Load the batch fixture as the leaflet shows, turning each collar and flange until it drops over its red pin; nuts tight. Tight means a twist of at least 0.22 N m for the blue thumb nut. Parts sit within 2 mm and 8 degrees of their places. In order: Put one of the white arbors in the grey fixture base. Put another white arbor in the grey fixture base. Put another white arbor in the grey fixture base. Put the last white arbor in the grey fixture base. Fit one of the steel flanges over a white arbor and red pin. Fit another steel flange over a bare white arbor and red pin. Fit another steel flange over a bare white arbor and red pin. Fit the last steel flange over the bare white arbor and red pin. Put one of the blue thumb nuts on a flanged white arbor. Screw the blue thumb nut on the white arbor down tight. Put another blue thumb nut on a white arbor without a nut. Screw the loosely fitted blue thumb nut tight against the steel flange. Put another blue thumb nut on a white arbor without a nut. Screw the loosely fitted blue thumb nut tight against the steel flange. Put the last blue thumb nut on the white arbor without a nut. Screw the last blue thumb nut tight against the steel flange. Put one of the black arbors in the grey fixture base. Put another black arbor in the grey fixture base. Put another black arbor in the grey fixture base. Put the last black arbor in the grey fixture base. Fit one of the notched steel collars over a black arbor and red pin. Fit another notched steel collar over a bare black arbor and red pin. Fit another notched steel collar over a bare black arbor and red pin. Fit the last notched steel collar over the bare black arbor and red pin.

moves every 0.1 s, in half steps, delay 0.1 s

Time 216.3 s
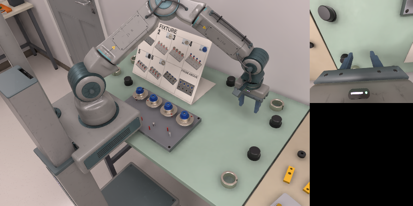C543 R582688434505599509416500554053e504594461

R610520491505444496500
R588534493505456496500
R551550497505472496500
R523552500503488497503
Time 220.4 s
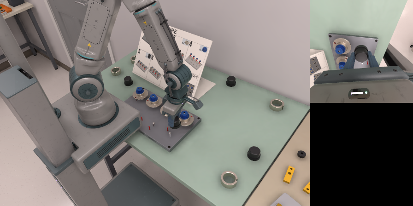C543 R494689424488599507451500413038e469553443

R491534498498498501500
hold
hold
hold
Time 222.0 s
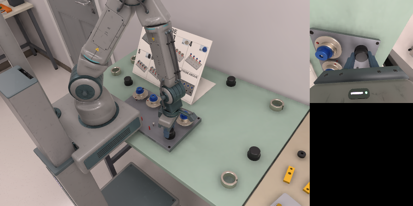C543 R491702424488599507453500412038e480560438

R500502500
hold
R500502500500500500514
hold
hold
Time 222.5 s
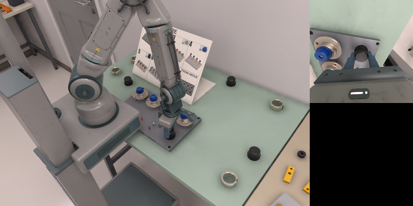C543 R491703424488599506453500412052e480560438

R500500500
R500496500
R500474500
R502450501500498500500
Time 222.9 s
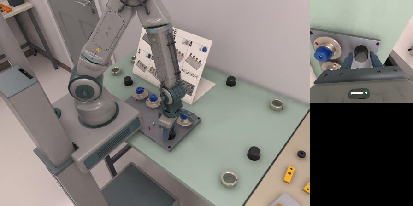C543 R491702424488599507453500412052e478559439

R515434510499490498500
R535434519499480496500
R567456537498462494500
R597484553498446492500
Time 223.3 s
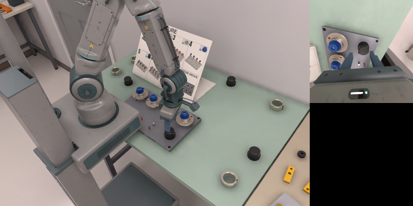C543 R496689426489599505462501407052e468553445

R613500565498436492500
R615502571499434490500e535528542
R610502576501434489500
R605502582503434489500
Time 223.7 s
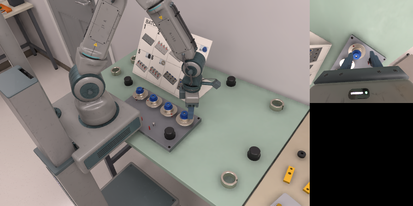C543 R520688440494600500507500400052e475558454

R601502587503436489500
R596500593505438490500
R588500601506438492500
R585502604508438491503
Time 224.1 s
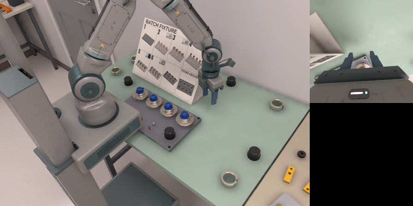C543 R543688461501600501556500417052e482565458

R578502610508440491500
R573500614508442491500
R567500616508444493500
R564502612509446495500
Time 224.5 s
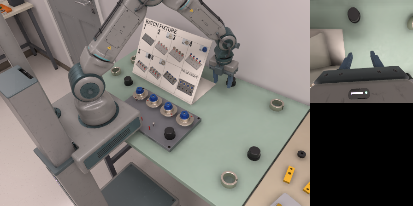C543 R557688481504600507583500445055e490575462

R558516600510452497500
R547532582508460498500
R529548550506476498500
R513552521503490497500
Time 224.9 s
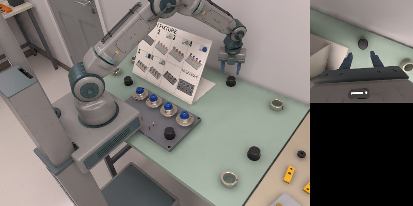C543 R569694502502599513597501476055e499588466

R503536503501498498500
hold
hold
hold
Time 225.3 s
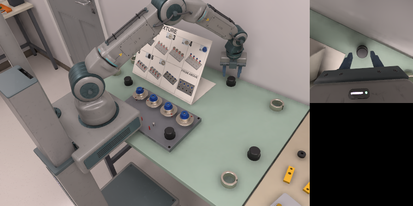C543 R570699502503599514597500477055e501591467

hold
R501514498
R503528497
R503536497
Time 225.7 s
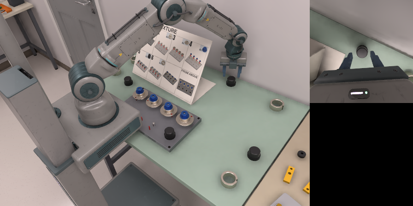C543 R570702502503599514597500476055e502592467

R501534498
R500522500
R500512500500500500460
R500504500500500500460
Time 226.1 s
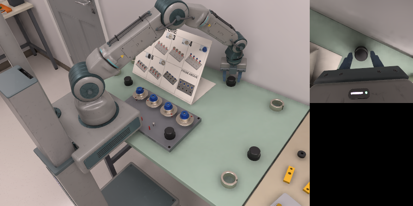C543 R570707502503599514597500476055e503596467

R500502500500500500460
R500502500500500500490
R500496500500500500490
R500474500500500500490
R499444498
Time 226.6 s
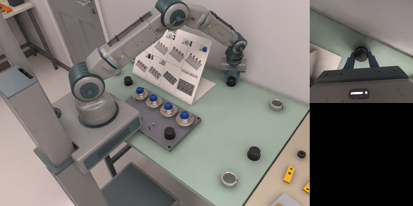C543 R570706502503599514597500476038e503595467

R493410492500498500500
R487394479500494500500e461430482
R470408448500486500500
R451438419500478500500
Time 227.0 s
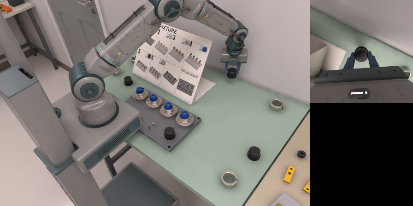C543 R568688498503599514598500479038e496581462

R435462398501472502500
R423474393501468502500
R410482406500464500500
R393484421500460500500
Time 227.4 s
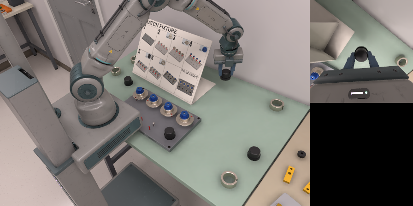C543 R551680476500599514600499503038e486566448

R380488448499454502500
R370490476499452502500
R368496505498452501500
R369498528500454500500
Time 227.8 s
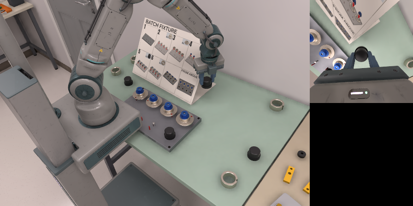C543 R528678469496599513595500532038e472555442

R371500542501454502500
R374502547501456502500
R381504548501460502500
R392508544500464500500
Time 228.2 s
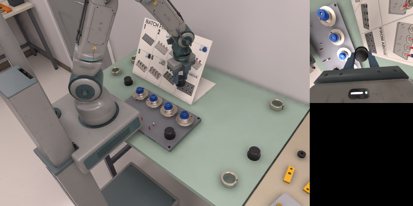C543 R502678479492599511579500561038e461549444

R426522530500474500500
R461534516501486502500
R487528506
hold
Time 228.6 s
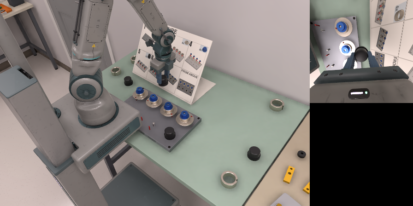C543 R488683485490599510569500573038e462550448

hold
hold
B499500500
B492500500
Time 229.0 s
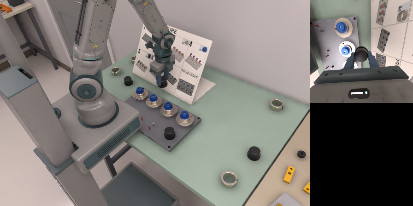C543 R488684485490599510569500573038e462550447

B478500500
B463500500
B451500500
R498498499 B443500500
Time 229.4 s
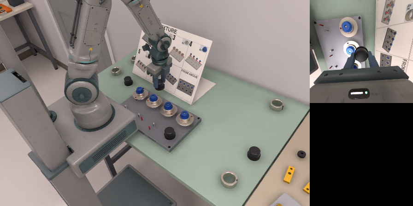C543 R481684477489599510569500573038e452550438

B440500500
B442500500
B450500500
B461500500
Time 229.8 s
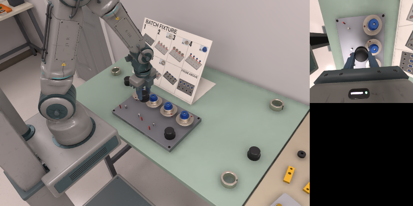C543 R463684459490599510569500573038e436550420

B476500500
hold
hold
hold
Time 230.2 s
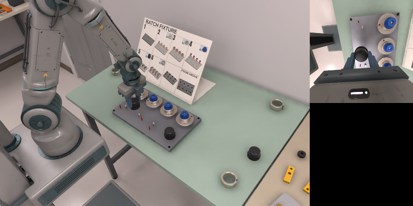C543 R458684453490599510569500573038e432550416

hold
hold
hold
R504522505
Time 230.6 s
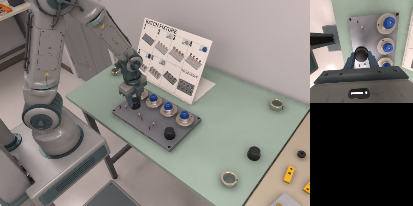C543 R458684453490599510569500573038e432550416

R506542507
R506554507
R503550503
R498532501
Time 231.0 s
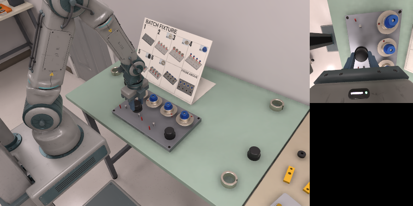C543 R459693455489599510569500573038e441556420

hold
hold
hold
R501500502
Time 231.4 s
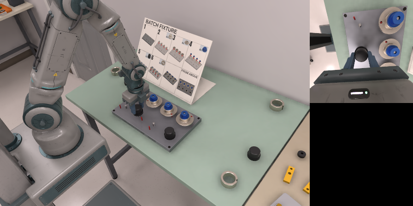C543 R459695455490599510569500573038e442557421

R502502501
R502502501
R502504501
R502510499
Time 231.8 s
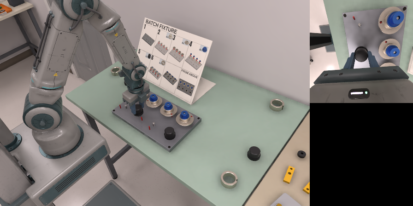C543 R459696455490599510569500573038e443557421

R500518500
R500522500
R500522500
R500520500
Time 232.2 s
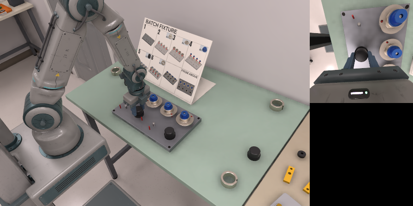C543 R459700455489599510569500573038e447560423

R500516500
R500510500
hold
hold
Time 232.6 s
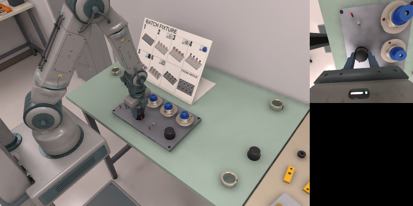C543 R459702455490599510569500573038e448561424

R500502500500500500514
hold
hold
hold
R500486500
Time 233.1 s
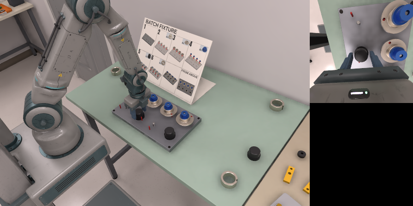C543 R459703455490599510569500573052e448562425

R500460500
R496438509499508498500
R493430527498522499500
R487446554495542497500
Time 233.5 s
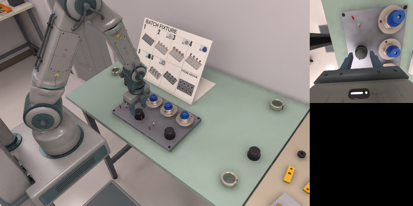C543 R459691457491599510574500567052e438554422

R480474581490562495500
R474494597488574495500
R474500602488578495500
R475500599489578497500
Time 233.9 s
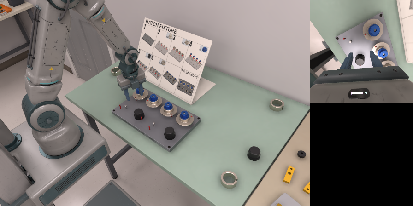C543 R455688474497600506595501531052e427554438

R472502598487578498500
R471502600487580500500
R469502601488580501500
R469500599488578503503
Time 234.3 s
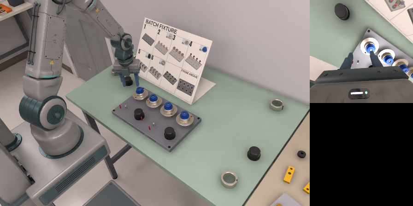C543 R449688498499600497594500467052e417560456

R469500599489578505500
R468508597490576507500
R470522590492570509500
R479540569495552506500e490556557
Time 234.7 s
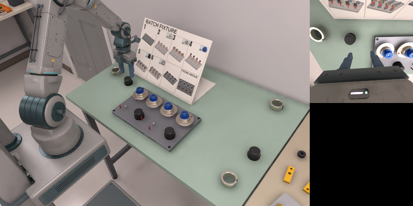C543 R443689516492599492568500427055e413570470

R490552536499530502500
R496546514501512502500
R501522502
hold
